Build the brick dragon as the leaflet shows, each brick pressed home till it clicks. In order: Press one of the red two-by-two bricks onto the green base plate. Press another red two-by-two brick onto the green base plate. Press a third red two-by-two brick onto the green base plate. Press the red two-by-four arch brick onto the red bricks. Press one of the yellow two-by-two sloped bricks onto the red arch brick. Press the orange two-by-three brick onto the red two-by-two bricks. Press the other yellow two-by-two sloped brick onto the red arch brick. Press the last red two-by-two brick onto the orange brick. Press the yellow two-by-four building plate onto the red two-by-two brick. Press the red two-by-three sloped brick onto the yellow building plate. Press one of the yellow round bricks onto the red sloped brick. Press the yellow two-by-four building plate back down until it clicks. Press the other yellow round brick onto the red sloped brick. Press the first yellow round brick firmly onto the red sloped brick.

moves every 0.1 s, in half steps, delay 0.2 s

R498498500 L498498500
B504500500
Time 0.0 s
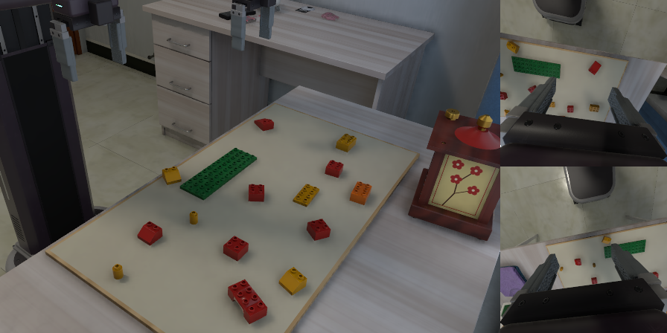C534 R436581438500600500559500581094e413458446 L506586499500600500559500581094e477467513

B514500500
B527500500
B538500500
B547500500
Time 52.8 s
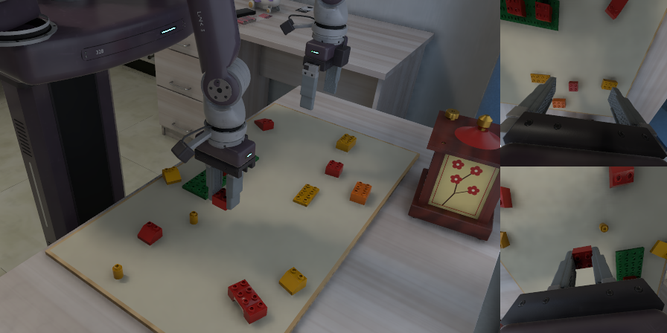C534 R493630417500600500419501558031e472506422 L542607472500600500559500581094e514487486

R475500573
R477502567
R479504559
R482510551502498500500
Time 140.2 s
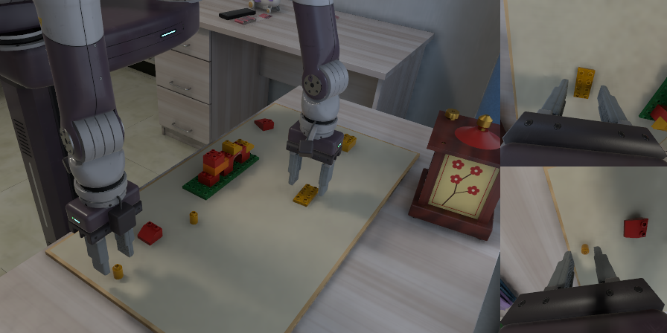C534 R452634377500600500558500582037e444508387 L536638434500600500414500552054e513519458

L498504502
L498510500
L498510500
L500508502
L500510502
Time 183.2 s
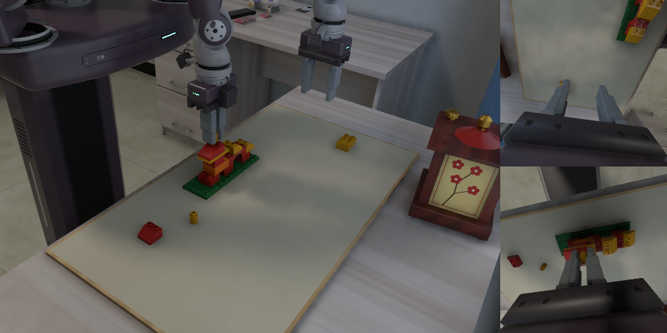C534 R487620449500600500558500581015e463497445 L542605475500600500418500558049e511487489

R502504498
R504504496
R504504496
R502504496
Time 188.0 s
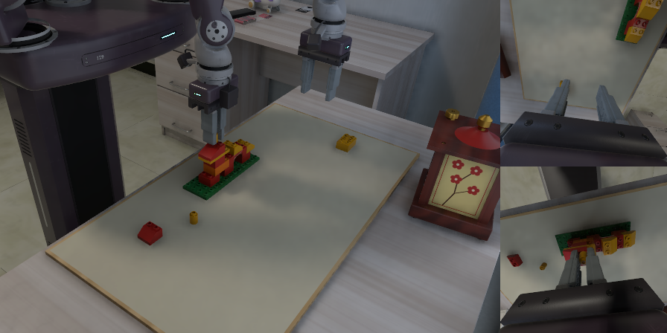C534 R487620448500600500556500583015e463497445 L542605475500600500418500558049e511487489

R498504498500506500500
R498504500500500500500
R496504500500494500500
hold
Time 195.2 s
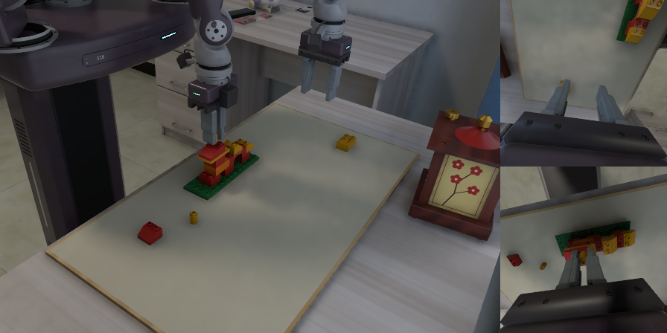C534 R487620449501600500559500581015e463497445 L542605475500600500418500558049e511487489

R498504500500494502500
hold
R496504500500504500500
R498504498500508500500
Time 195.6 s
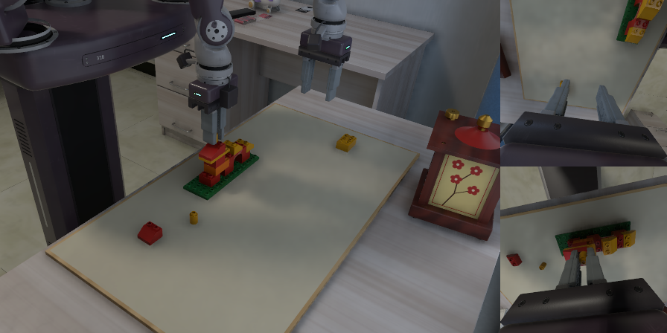C534 R487620449500600500556500583015e463497445 L542605475500600500418500558049e511487489

R498504498500504500500
R498504498500496500500
R496504496500492500500
hold
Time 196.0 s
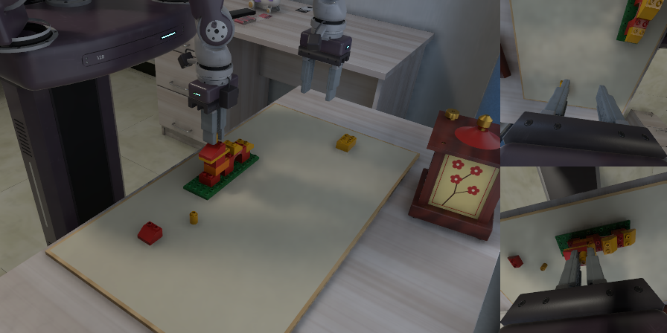C534 R487620448500600500559500581015e463497445 L542605475500600500418500558049e511487489

R496504496500504500500
R494504498500508500500
hold
R492504500500498500500
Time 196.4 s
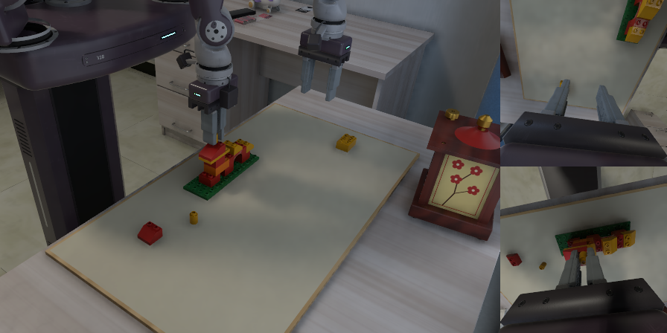C534 R487620448500600500558500581015e463497444 L542605475500600500418500558049e511487489

R492504502500492500500
hold
R494506504500502502500
R494504504500506502500
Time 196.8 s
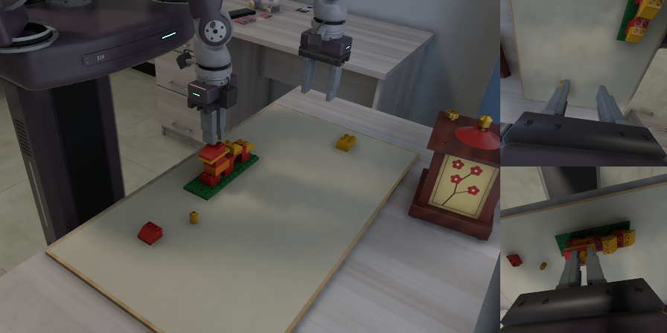C534 R487620448501600500556500583015e463497445 L542605475500600500418500558049e511487489

R496504502502506500500
R498504500502500500500
R500504500500494500500
R502504500500494500500
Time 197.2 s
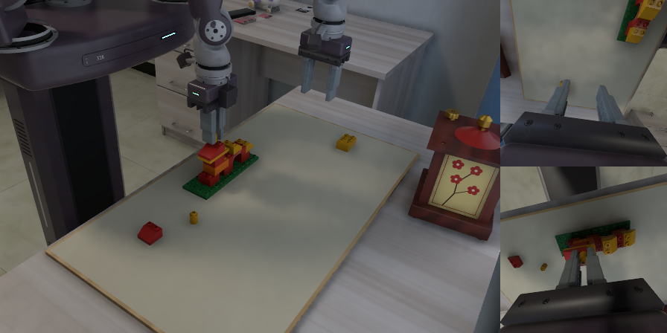C534 R487620449500600500559500581015e463497445 L542605475500600500418500558049e511487489

R504504498
R504504496500504500500
R502504496500508500500
hold
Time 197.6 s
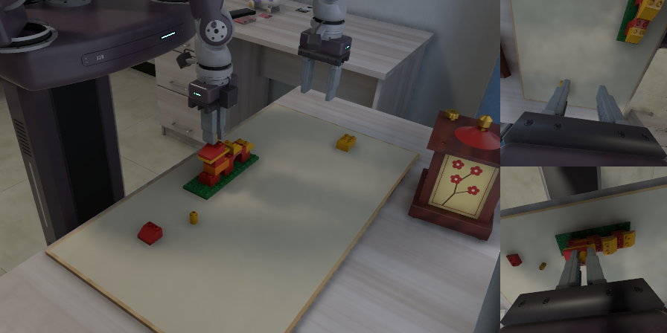C534 R487620448500600500558500582015e463498444 L542605475500600500418500558049e511487489

R500504498
hold
hold
R500502498500498498500
R500500498500496498523
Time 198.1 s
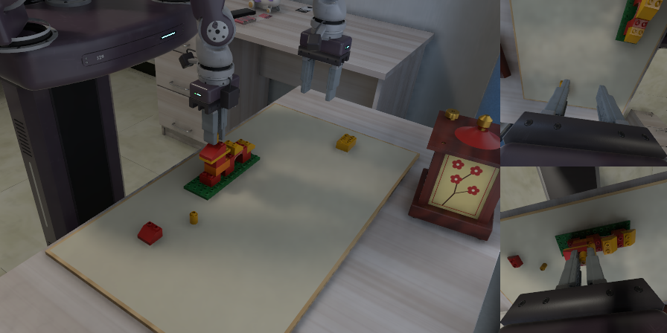C534 R488620448500600500559500581015e463498444 L542605475500600500418500558049e511487489

R500500498
hold
hold
R498496500
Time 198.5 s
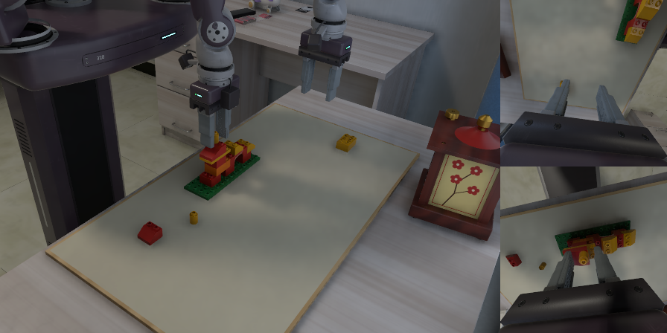C534 R488620448500600500558500581038e464498444 L542605475500600500418500558049e511487489

R498492500
R498488500
R498482500
R498476500
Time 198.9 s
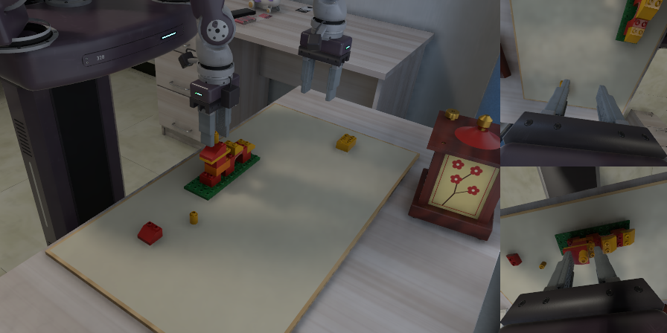C534 R488619448500600500558500582038e463497444 L542605475500600500418500558049e511487489

R496474500
R498474500
R498480500
R498488500
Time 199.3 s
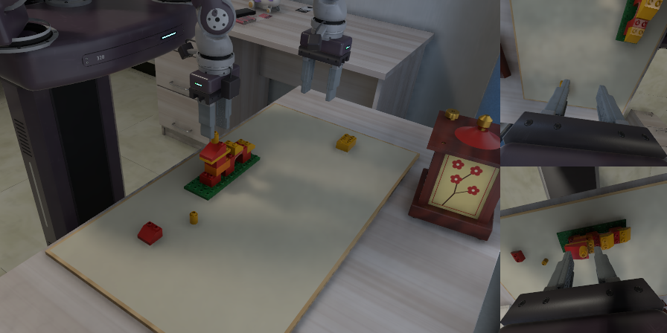C534 R488614448501600500558499582038e460492444 L542605475500600500418500558049e511487489

hold
hold
hold
R494502494
R493508484
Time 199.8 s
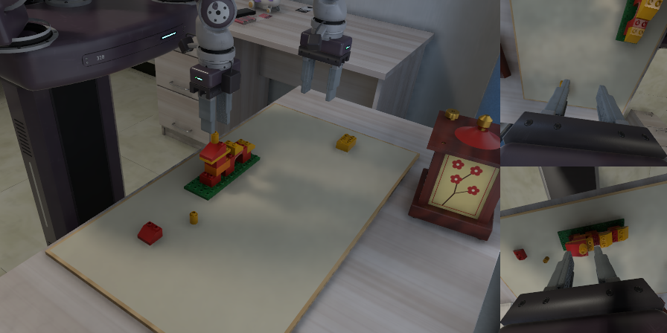C534 R488612448500600500558500582038e459491444 L542605475500600500418500558049e511487489

R493512474
R494516466
R490522456
R488524447500498500500
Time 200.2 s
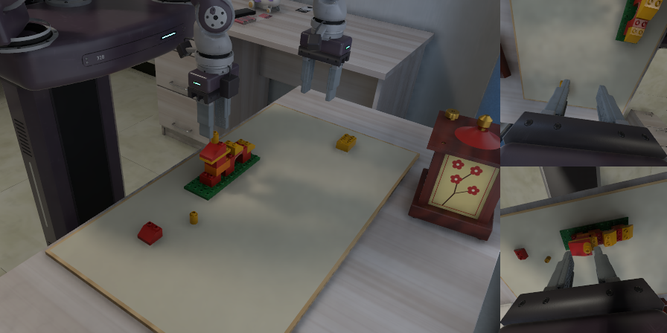C534 R487614444500600500558499582038e461493440 L542605475500600500418500558049e511487489

R483534437
R479546429
R475558425
R502502504500500500500
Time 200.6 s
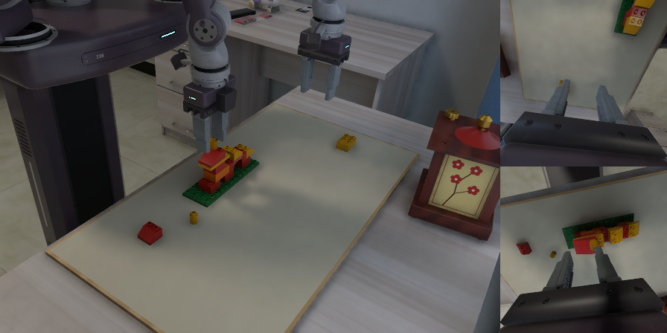C534 R486616432503600503558496581042e461494431 L542605476500600499418500558049e511487489

R506500534502498502500
R503506512496496502503
hold
hold
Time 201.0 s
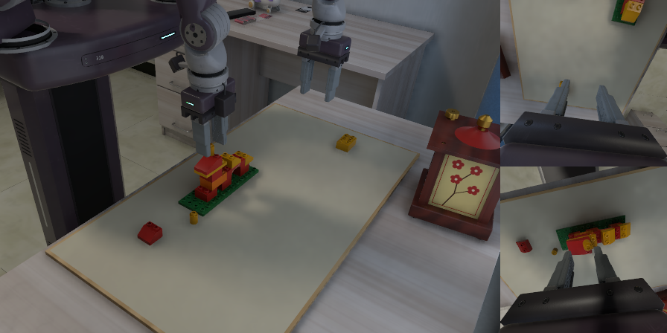C534 R487616432503600506558494581038e460494431 L542606474500600500418500558049e511487489

hold
hold
R500500498
hold
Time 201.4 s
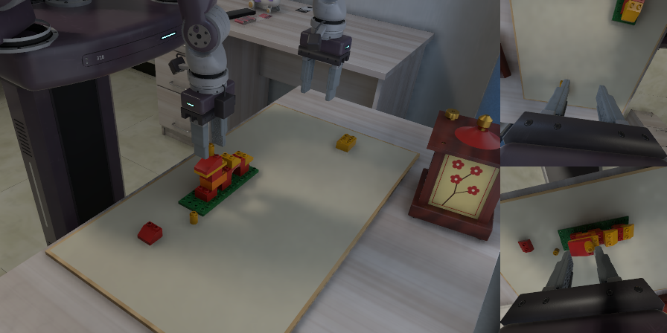C534 R487616432503600504558495581041e460494432 L542605475500600500418500558049e511487489

hold
hold
hold
hold
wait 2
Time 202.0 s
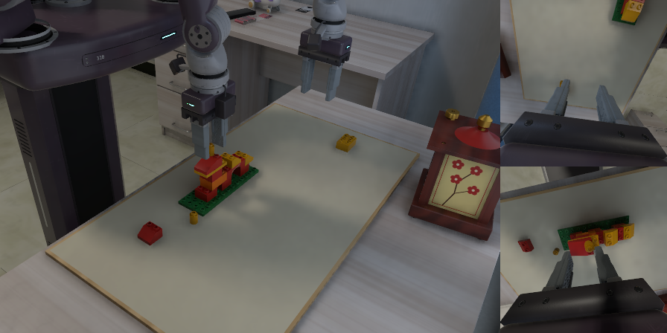C534 R487616432503600504558495581041e460494432 L542605475500600500418500558049e511487489

R498498502500500500531
R496500506
R496502506498500500500
R498506506
R498510504
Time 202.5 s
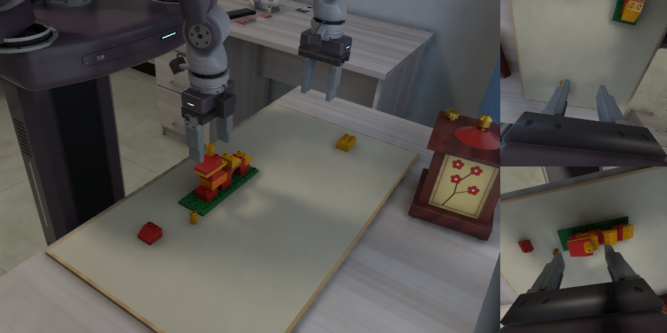C534 R487617433502600503558496581072e461494432 L542605475500600500418500558049e511487489

R498512502
R500510500500500500500
R498510500498500502500
R496510500
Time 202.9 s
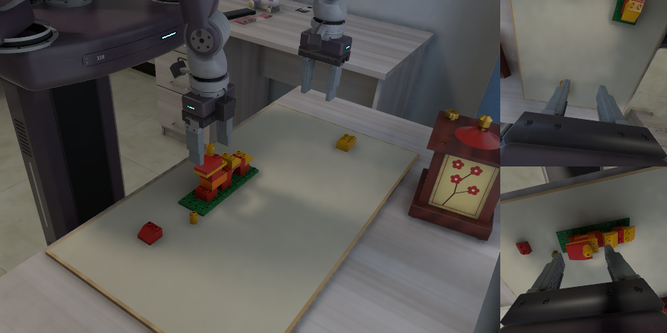C534 R487619434502600503558496581072e462496433 L542605475500600500418500558049e511487489

R498508500
R498508500
R496510500
R496508500498500500500
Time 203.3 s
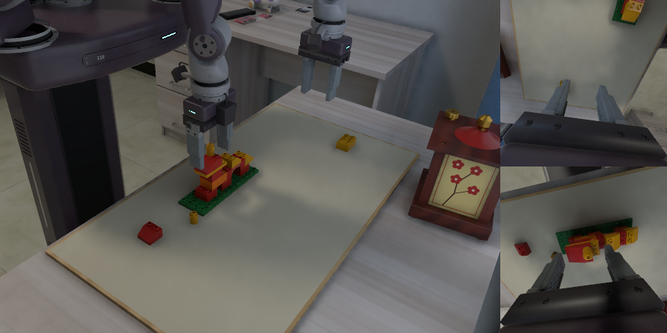C534 R487621434501600502558498581072e464498433 L542605475500600500418500558049e511487489

R498508500
R498508500
R498510500
R498510500
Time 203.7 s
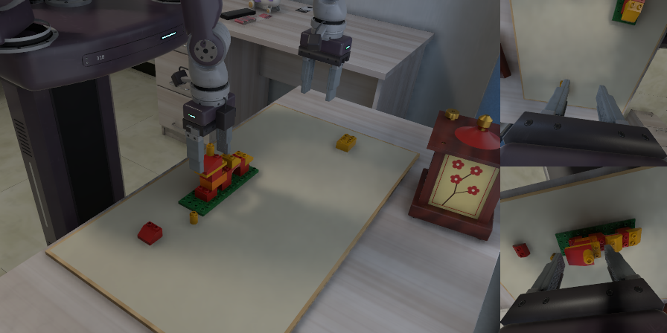C534 R487624434501600501558499582072e465500434 L542605475500600500418500558049e511487489

R498510502498500502500
R498510502
R498510500
R498508498
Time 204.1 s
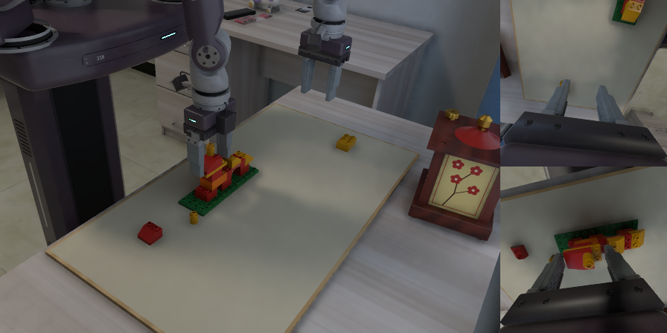C534 R487627434500600500558500581072e467502434 L542605475500600500418500558049e511487489

R498506498
hold
hold
R498500498
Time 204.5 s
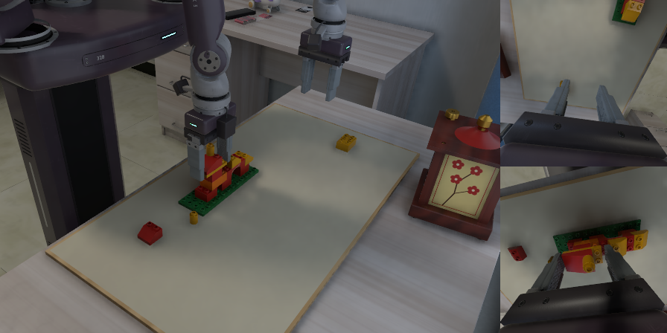C534 R487628434500600500558500581072e468503434 L542605475500600500418500558049e511487489

R498502498500500500460
R498502498500500500460
R498500500500500500460
R498500500498500500490
R498500500498500500490
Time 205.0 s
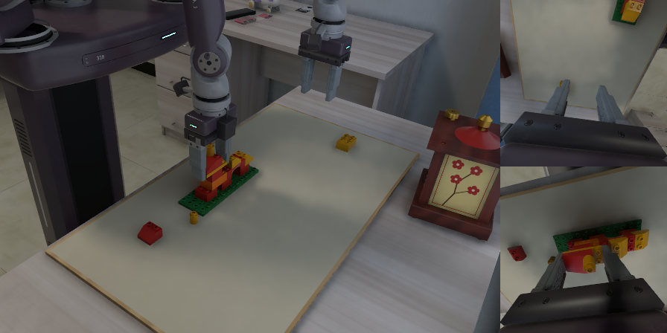C534 R487628433500600500558500581063e468504434 L542605475500600500418500558049e511487489

R498500500500500500490
hold
hold
hold
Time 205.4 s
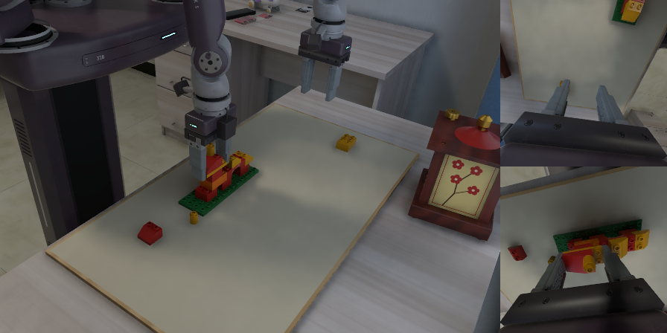C534 R487628433500600500558500581063e468504434 L542605475500600500418500558049e511487489

hold
R498504500
R498508500
R498512500
R498516500
hold
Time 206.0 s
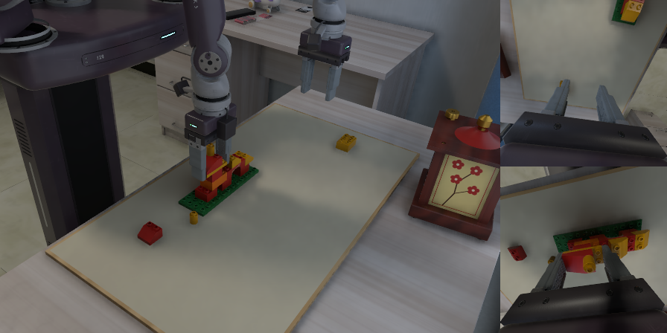C534 R487628433500600500558500582063e468504434 L542605475500600500418500558049e511487489

R498516500
hold
R496516500
hold
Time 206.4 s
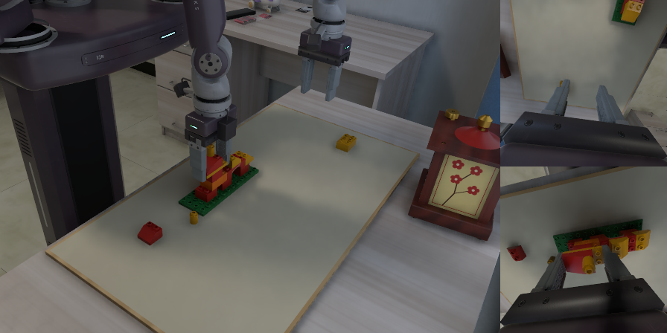C534 R487629433500600500558500582063e468504434 L542605475500600500418500558049e511487489

hold
R496518500
hold
hold
hold
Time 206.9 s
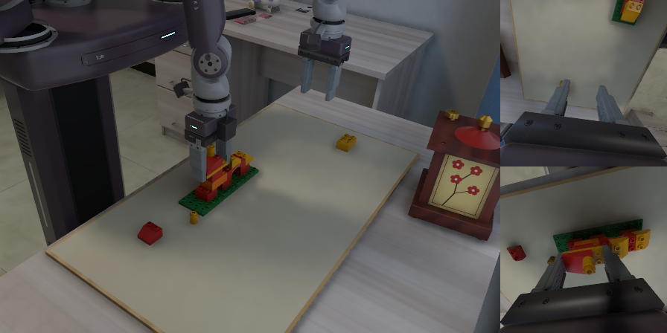C534 R487629433500600500558500582063e468504434 L542605475500600500418500558049e511487489

R496512500
R496508500
R496506500
R496502500
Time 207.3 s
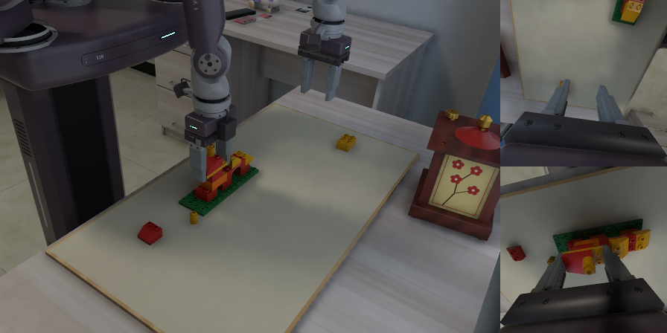C534 R487629433500600500558500581063e468504434 L542605475500600500418500558049e511487489

R496498500
R496496500
R496494500
R498492502
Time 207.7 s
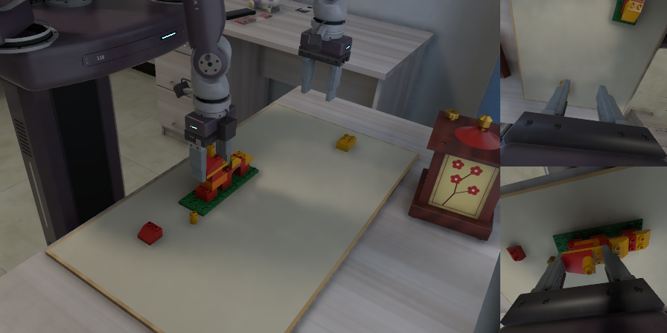C534 R487629433500600500558500581063e468504434 L542605475500600500418500558049e511487489

hold
hold
hold
hold
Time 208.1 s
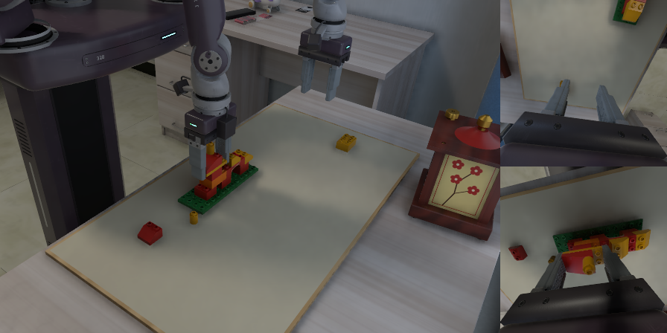C534 R487628433500600500558501581063e468503434 L542605475500600500418500558049e511487489

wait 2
R498498504
R498498508
R498496510
R500496510
R500498510
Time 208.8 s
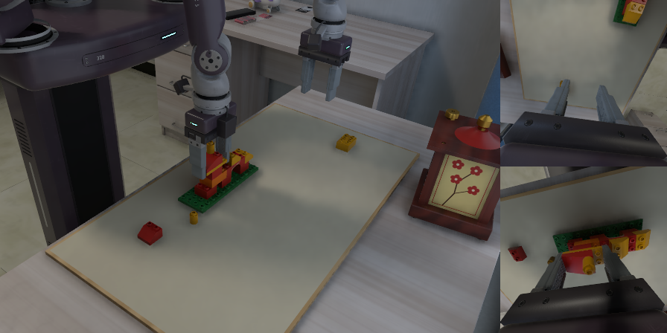C534 R487628435500600500558501581063e468503435 L542605475500600500418500558049e511487489

R498500510
R497498512
R499498512
R499498512
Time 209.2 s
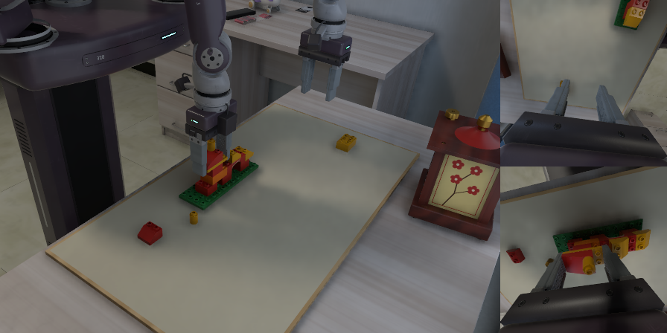C534 R487628437500600500558501581063e468503437 L542605475500600500418500558049e511487489

R500500510
R502500508
R502500508
R500500508
